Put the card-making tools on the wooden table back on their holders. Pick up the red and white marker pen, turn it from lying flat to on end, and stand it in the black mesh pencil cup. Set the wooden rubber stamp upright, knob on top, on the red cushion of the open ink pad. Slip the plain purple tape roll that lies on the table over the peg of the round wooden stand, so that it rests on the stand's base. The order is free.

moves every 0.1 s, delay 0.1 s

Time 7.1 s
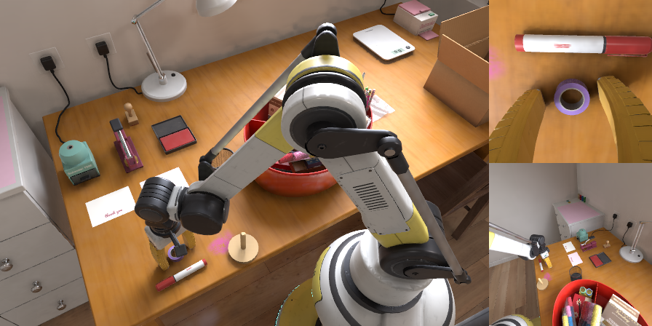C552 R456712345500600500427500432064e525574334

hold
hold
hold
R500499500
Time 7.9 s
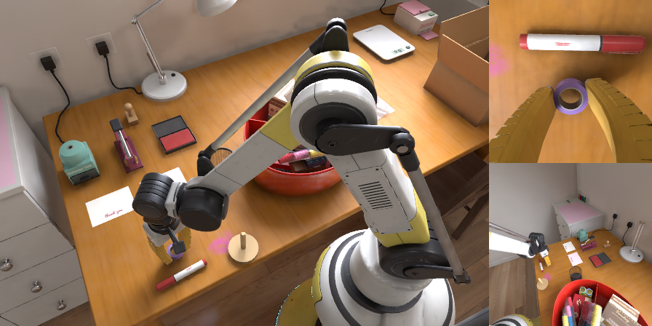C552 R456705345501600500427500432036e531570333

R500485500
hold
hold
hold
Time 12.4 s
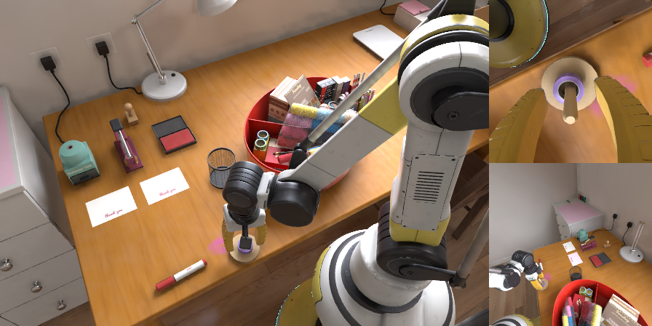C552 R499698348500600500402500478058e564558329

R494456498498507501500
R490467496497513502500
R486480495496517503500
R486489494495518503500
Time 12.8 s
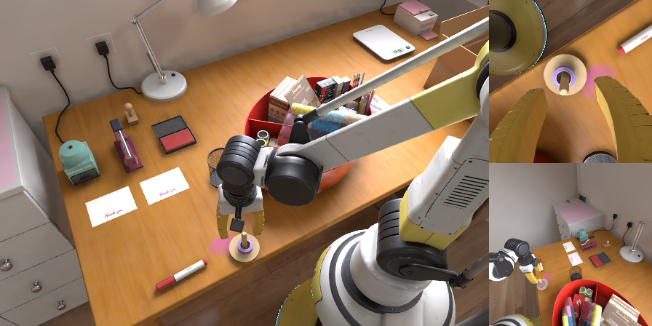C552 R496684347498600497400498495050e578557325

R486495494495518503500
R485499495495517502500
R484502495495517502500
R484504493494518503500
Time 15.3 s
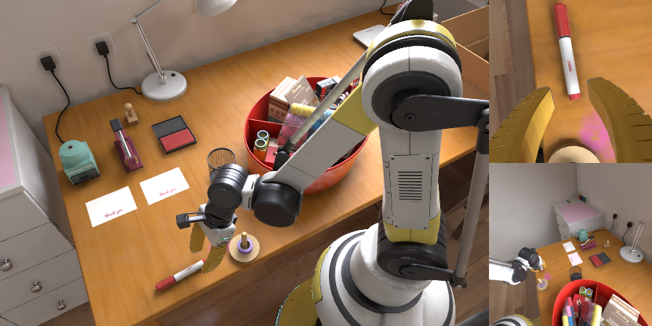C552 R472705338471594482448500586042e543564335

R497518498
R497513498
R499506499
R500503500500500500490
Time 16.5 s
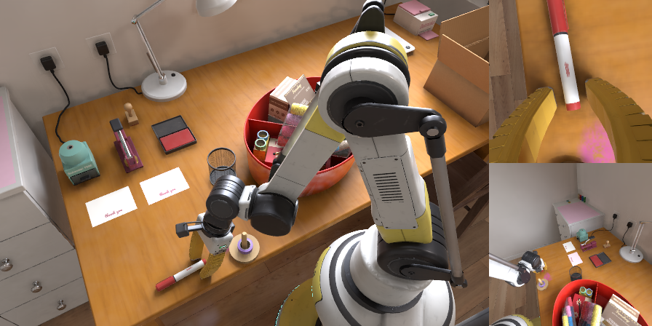C552 R471711337471594482449500586036e537567336

hold
R499503500500500500480
hold
hold
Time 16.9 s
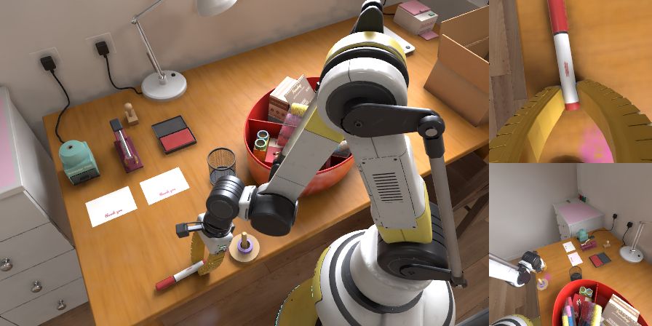C552 R471712337471594482449500586015e536567336

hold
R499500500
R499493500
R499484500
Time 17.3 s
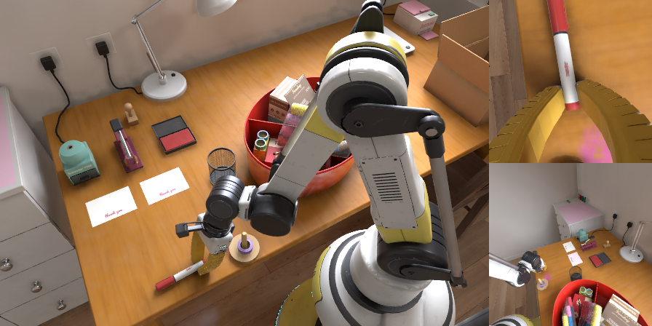C552 R471711338471594482449500586014e538567336

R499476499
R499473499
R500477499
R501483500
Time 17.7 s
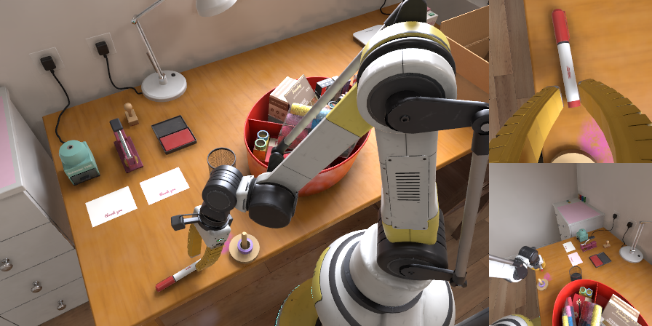C552 R471700337471594482449500586024e550561332

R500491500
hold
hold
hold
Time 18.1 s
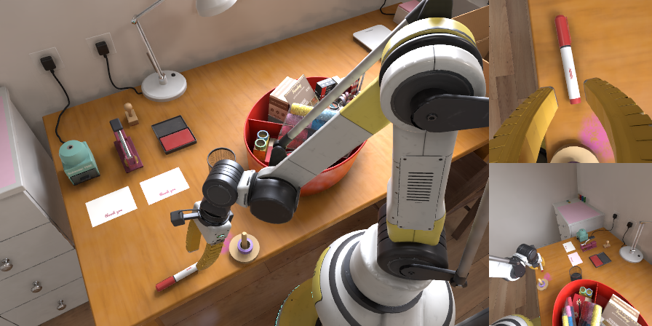C552 R471698337471594482449500586037e553561332

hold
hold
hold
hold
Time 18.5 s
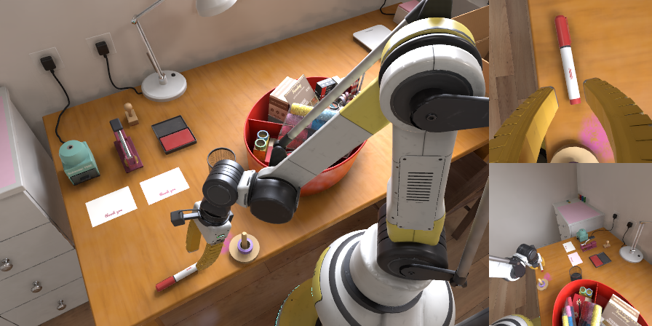C552 R471698337471594482449500586009e553561332

hold
R500500500500500500534
hold
hold
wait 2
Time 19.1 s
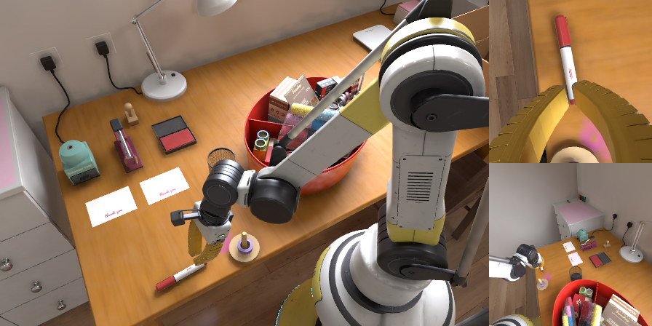C552 R471698337471594482449500586015e553561332

hold
hold
hold
R501505501
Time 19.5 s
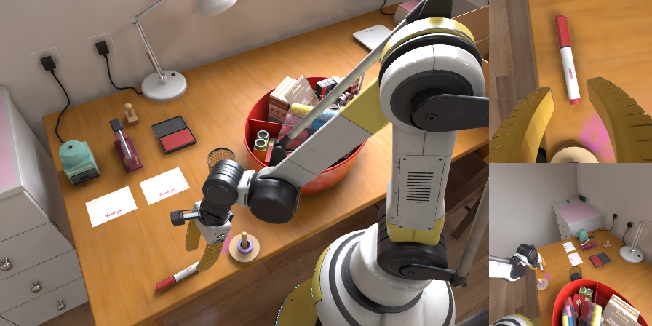C552 R471698337471594482449500586042e553561332

R503515502
R502523502
R500526500
R498523499
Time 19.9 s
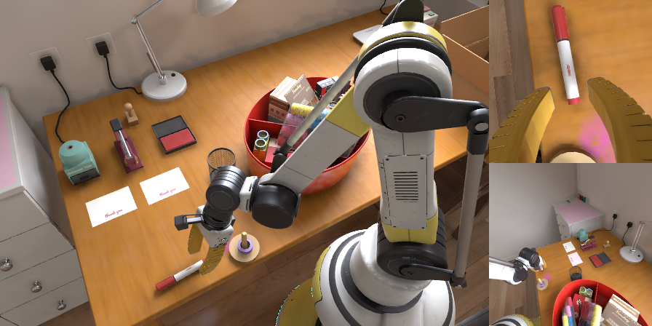C552 R472707338470594482449500586042e543564335

R498518499
R499511499
hold
R500502499500499499490
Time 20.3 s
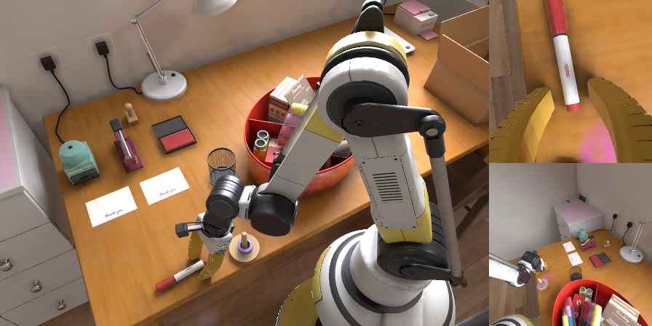C552 R471711337470594482449500586042e537567336

R500502499500499499490
R500502499500500500490
hold
hold
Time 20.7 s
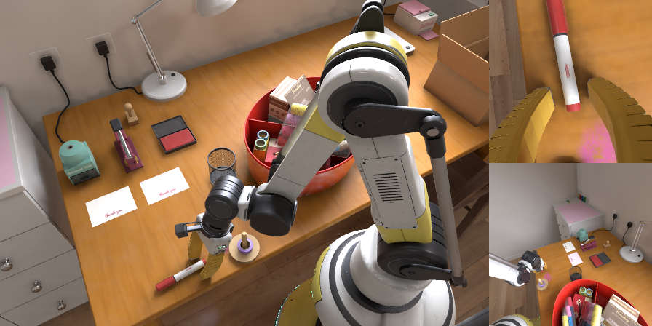C552 R471711337471594483448500586034e537567336

R499502500500500500474
hold
hold
R499500501
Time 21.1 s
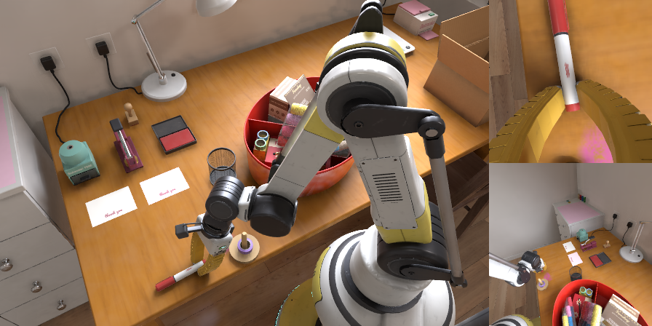C552 R471712337471594483448500586015e537567336

R499493501
R500484500500500500494
R500475500
R499472500500500500504
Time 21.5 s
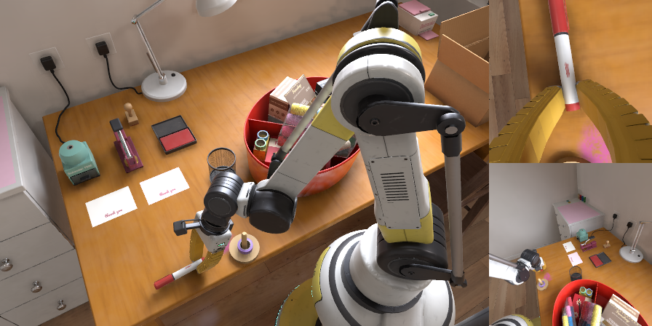C552 R471705337471594483448500586014e544564334

R500477500
R500484500
R500492500
hold
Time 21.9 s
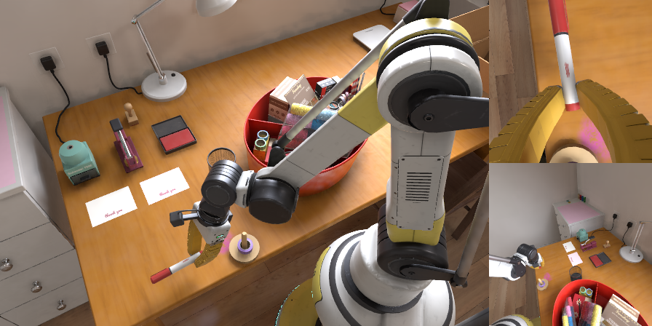C552 R471698337471594483448500586014e553561331

hold
hold
hold
R501494506503498498500
R502488513507496495500
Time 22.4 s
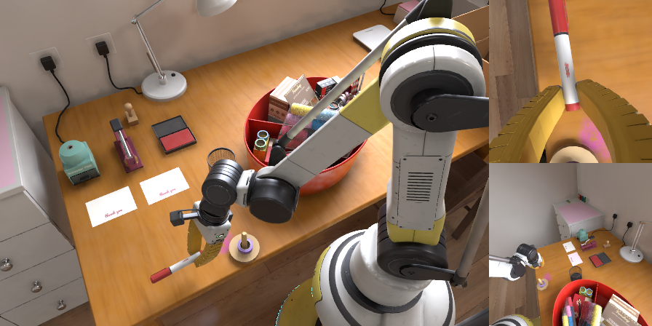C552 R471697338473595484447499585014e554560331

R503483519511495492500
R503480524513494490500
R505478527515493489500
R505478527515494490500
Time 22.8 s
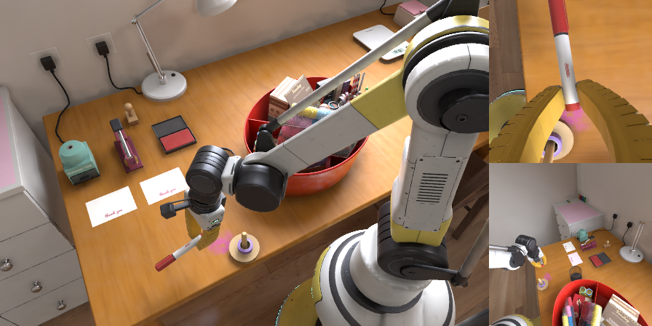C552 R473689348487599499439493579014e560559329

R505477527515493490500
R505476527515493489500
R505477526515493489500
R505478525515494489500
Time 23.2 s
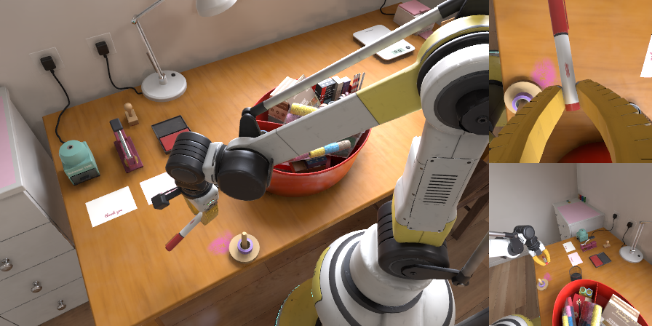C552 R475679359501598519430488570014e562558328

R506478525515493489500
R505477524515493489500
R505476526516493489500
R505478526515493489500
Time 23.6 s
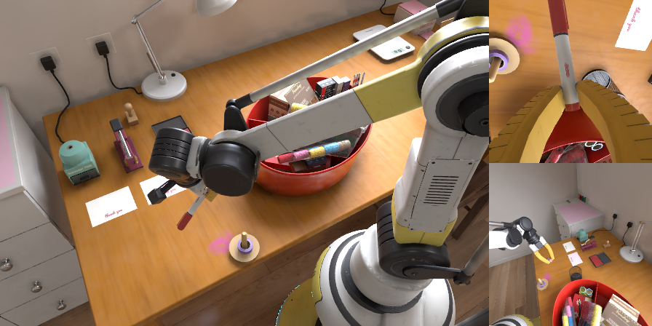C552 R477669370514591539421486560014e562558327

R505479526515493489500
R505481525515493489500
R505482525516493489500
R504484526516493489500
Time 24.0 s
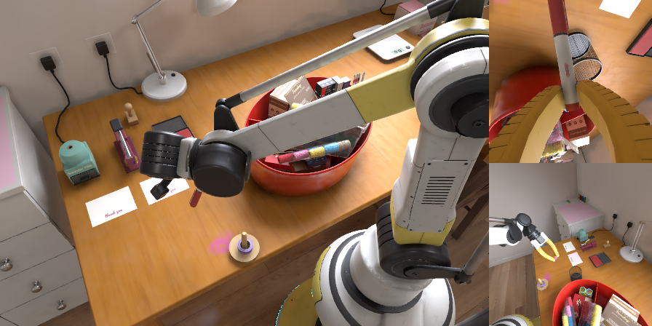C552 R480660381522577559413488548014e559559328

R505487526515494489500
R505488528515493489500
R505491528515493489500
R505495528515493489500
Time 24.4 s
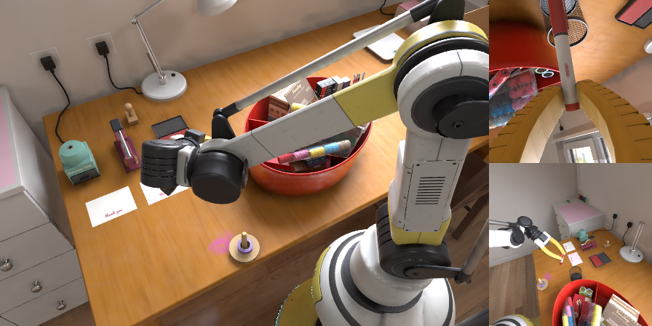C552 R482655393526559576408493537014e555560328

R505499529515493489500
R504501529514494490500
R503503524511495492500
R502504518508496494500
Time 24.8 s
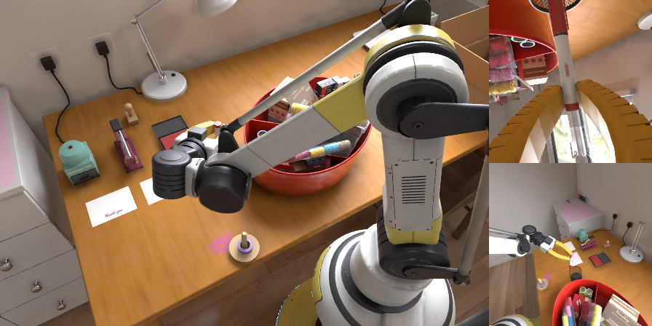C552 R484655404526540588404501529014e546563331

R502503509505497497500
hold
hold
hold
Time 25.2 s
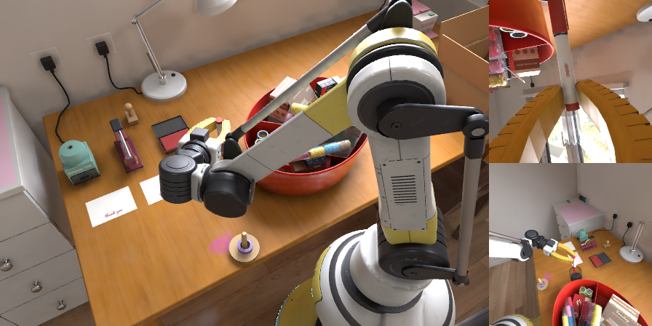C552 R485655407525535590403502526014e544564332

R499509501501500500500
R499518501502500501500
R499523501
R500526500
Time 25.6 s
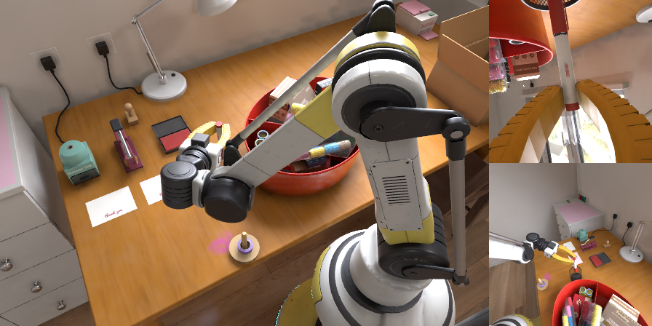C552 R484662407525533591403501526014e537567333

R500531500
R499536500
R500535500
R501531500
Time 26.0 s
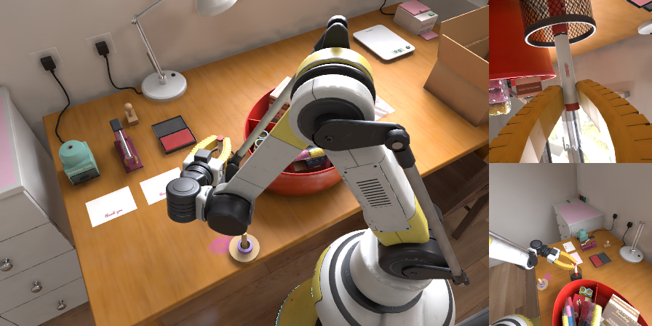C552 R484676407525533591403501526014e525574336

R501523500
R500515500
R501508500
hold
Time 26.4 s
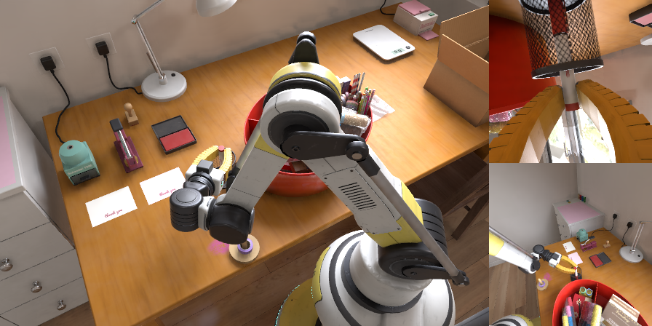C552 R485683407525533591403501526014e519579337

hold
hold
R500500500500500500529
hold
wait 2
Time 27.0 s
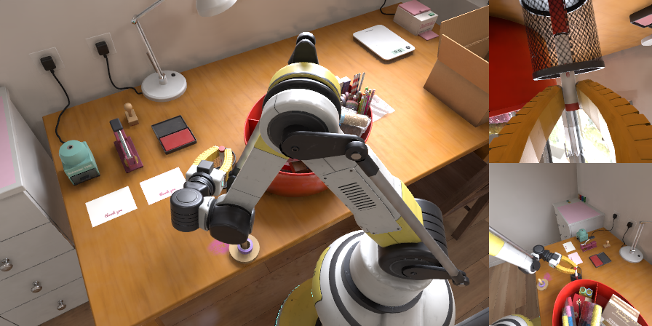C552 R485683407525533591403501526014e519579337

hold
hold
hold
hold
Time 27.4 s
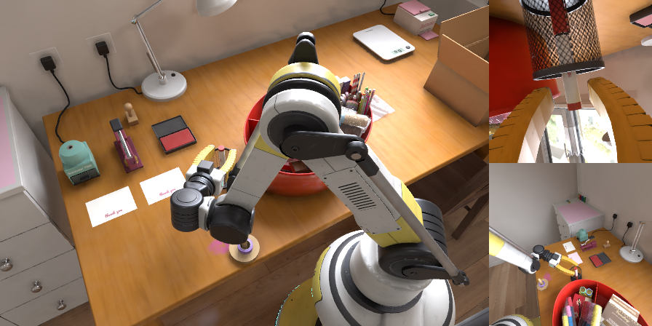C552 R485683407525534591403501526043e519579337

R496492488
R492483476499500500511
R490473466
R488469468498498499500
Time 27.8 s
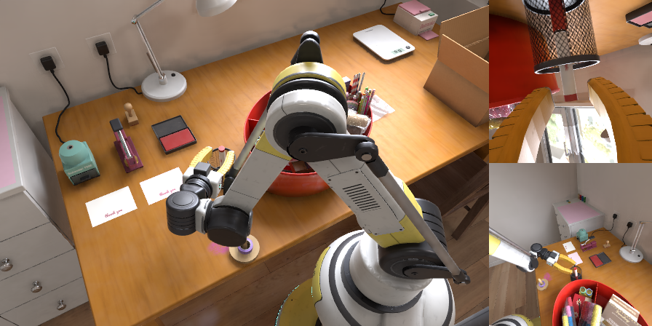C552 R482678400525534591403501526043e524574332

R480474491495492498500
R472484519492488498500
R465495536490486497500
R461502538490485497500
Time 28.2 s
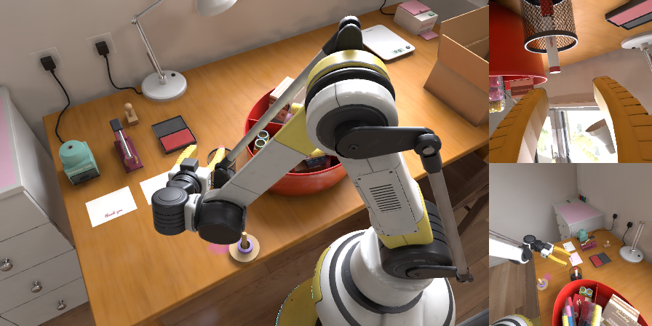C552 R473669400515542589401505514054e534568332

R459506539490485498500
R460508539490485498500
R460508538490485498500
R461507538490485499500
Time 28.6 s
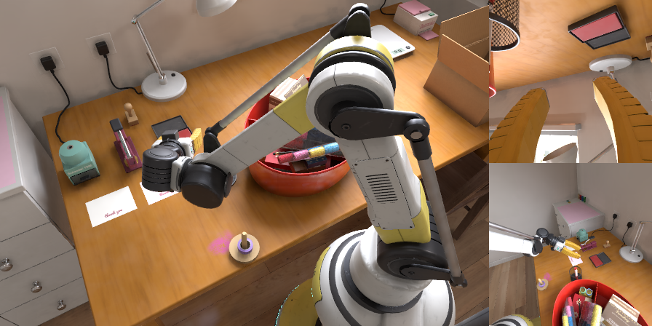C552 R456672416500556583401511493054e533570340

R462507537490485499500
R463508537490485498500
R461509539490485498500
R461509539491486499500
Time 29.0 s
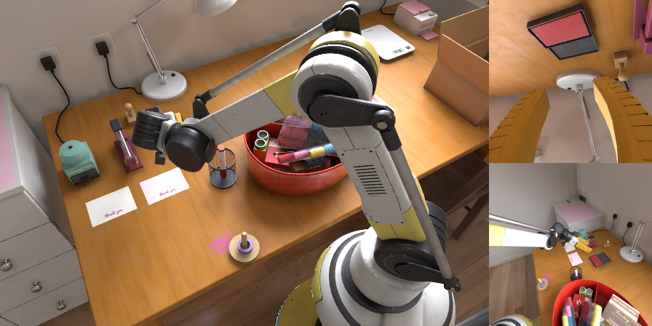C552 R439675432487568572405512472054e529575349

R461508541491486499500
R462508542490486499500
R462509543490485499500
R462509541490485499500
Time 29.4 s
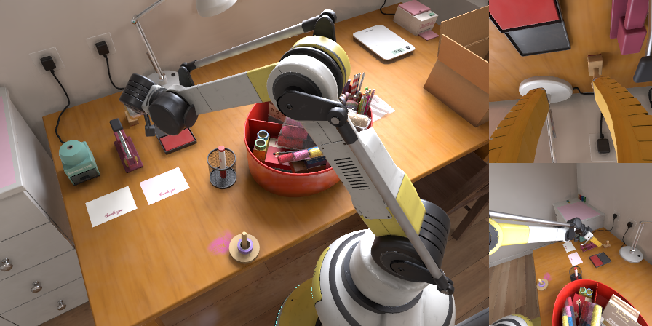C552 R423679450476578557413509452054e522586361

R463512539490485498500
R466516536490485498500
R475519527492487500500
R486519516494491501500
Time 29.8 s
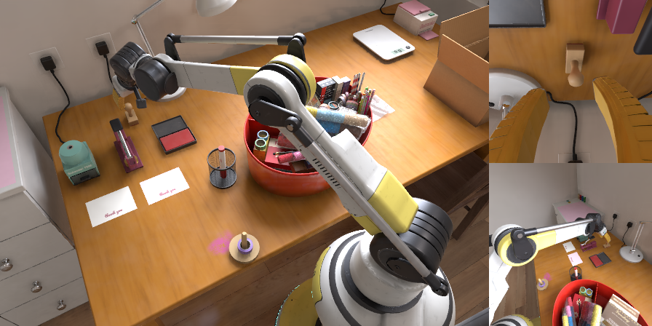C552 R408685465470587539425503434054e513607375

R494511507497495501500
hold
hold
hold
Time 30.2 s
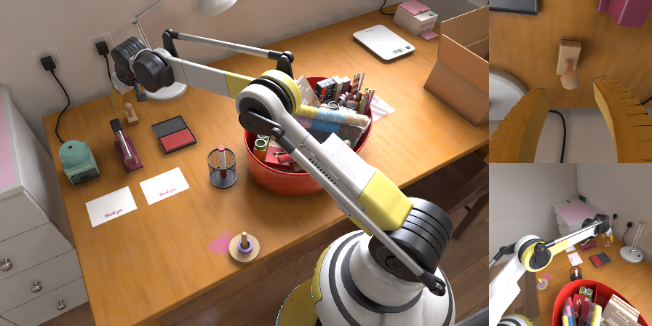C552 R406689468467588533429500430054e512612378

R497509503
R495518505
R494523506
R495523506
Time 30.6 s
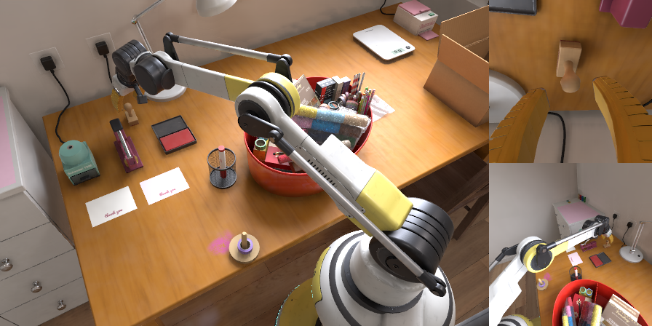C552 R404694469467588533429500430054e510617379

R496518505
R497513503
R498507501
hold
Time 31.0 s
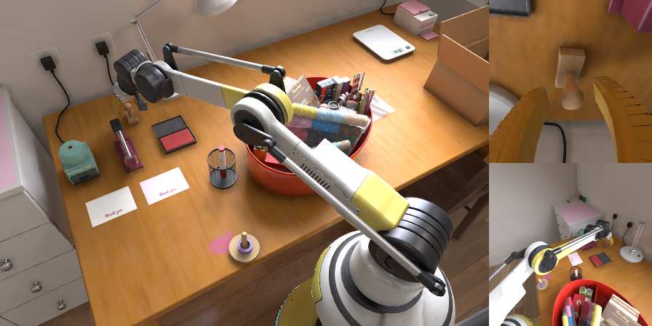C552 R403701471467588534429500430054e509623381

R500500500
R500499500500500500461
hold
R500500500
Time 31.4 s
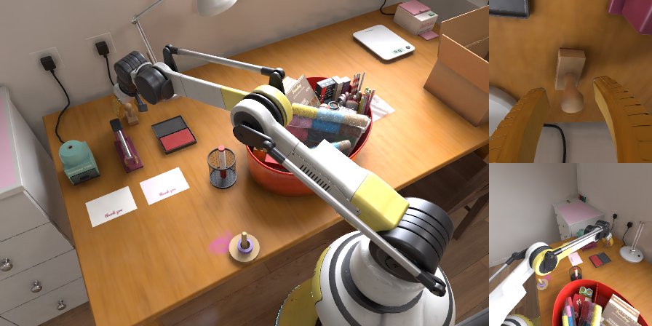C552 R403701471467588534429500430054e509624381

hold
hold
hold
hold
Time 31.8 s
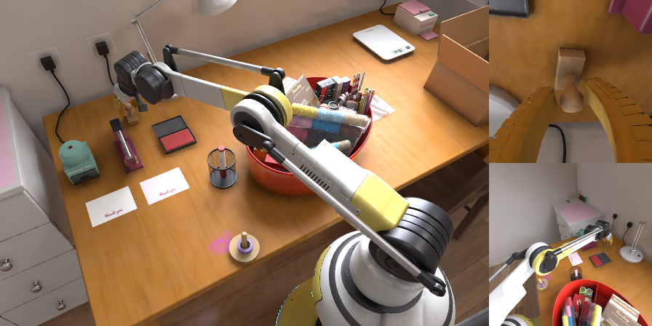C552 R403701471467588534429500430022e509624381

hold
R500498500
R500490500
R501480499
